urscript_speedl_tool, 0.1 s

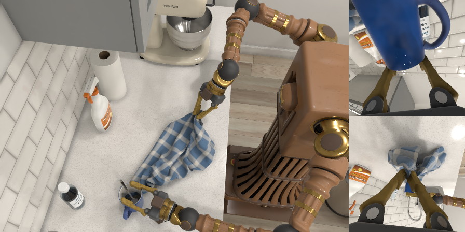R 95 997 605, -44 84 -33, 60 0 -80, 3. L -141 1010 306, -92 1 40, -40 -1 -92, 44. Camera 1118, 0 86 51, 100 0 0

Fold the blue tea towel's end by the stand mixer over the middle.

speedl(in_tool([-0.101, -0.024, -0.061, -0.03, -0.17, 0.01]), a=5) # right
rq_move(240) # right
speedl(in_tool([0.000, 0.000, 0.000, 0.00, 0.00, 0.00]), a=5) # left
rq_move(137) # left
